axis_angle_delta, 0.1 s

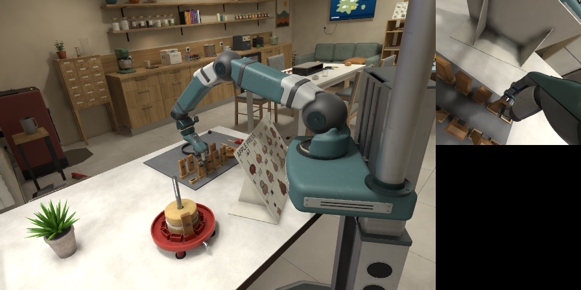R 542 -263 103, 16 -18 -97, -81 54 -23, 8, tips 15 34 124, 24 57 125, 6 58 125. Base. Camera 153 719 656, 26 -87 -42, -96 -25 -9

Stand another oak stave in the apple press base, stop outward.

position: -0.2 0.1 0.6; rotation: -0.96 0.04 0.27 0.2; gripper: 0.0; thumb: 0.1 1.0 -0.2; index: -0.1 -0.5 -0.2; middle: 0.0 -0.5 -0.2
base: 0.0 0.0 0.0
